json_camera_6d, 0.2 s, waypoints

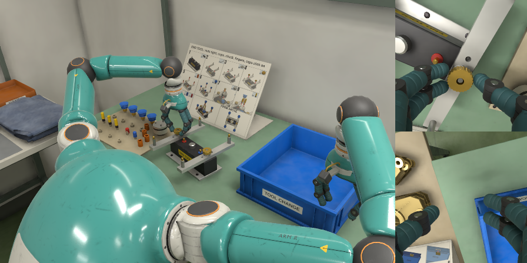R 318 167 835, 5 85 52, -61 -39 69, 51, tips 0 -34 145, 12 34 147, -12 34 147. L -71 -8 1326, 6 85 52, -87 -21 44, 28, tips 0 23 145, 12 -22 146, -12 -22 147. Camera 774, -4 -85 -52
{"right": {"position": [0.318, 0.167, 0.835], "rotation": [-0.790, 0.350, -0.503, -0.612, -0.386, 0.690], "gripper": 0.051, "thumb": [0.000, -0.034, 0.145], "index": [0.012, 0.034, 0.147], "middle": [-0.012, 0.034, 0.147]}, "left": {"position": [-0.071, -0.008, 1.326], "rotation": [-0.481, 0.479, -0.734, -0.875, -0.206, 0.439], "gripper": 0.028, "thumb": [0.000, 0.023, 0.145], "index": [0.012, -0.022, 0.146], "middle": [-0.012, -0.022, 0.147]}}

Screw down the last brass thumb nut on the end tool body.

{"right": {"position": [0.318, 0.167, 0.835], "rotation": [-0.790, 0.350, -0.504, -0.612, -0.386, 0.690], "gripper": 0.051, "thumb": [0.000, -0.034, 0.145], "index": [0.012, 0.034, 0.147], "middle": [-0.012, 0.034, 0.146]}, "left": {"position": [-0.071, -0.008, 1.326], "rotation": [-0.481, 0.479, -0.734, -0.875, -0.206, 0.439], "gripper": 0.019, "thumb": [0.000, 0.018, 0.145], "index": [0.012, -0.018, 0.146], "middle": [-0.012, -0.017, 0.147]}}
